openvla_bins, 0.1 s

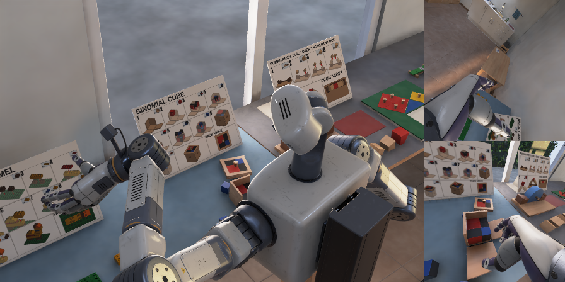R 184 195 1978, -44 66 61, 13 -63 77, 47, tips 15 5 125, 15 90 125, 6 44 75, -10 41 66, -22 39 59. L -338 87 1264, -77 -9 63, 44 -79 43, 96, tips 15 12 123, 21 -106 124, 4 -106 125, -13 -107 122, -28 -104 102. Base. Camera 2225, 1 -78 -63

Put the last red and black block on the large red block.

116 134 116 127 124 122 125 128 128 128 128 128 128 128 128 128 128 128 128 128 128 128 128 128 128 128 128 128 255 128 128 128 128 128 128 128 128 128 128 128 128 128 128 128 128 128 128
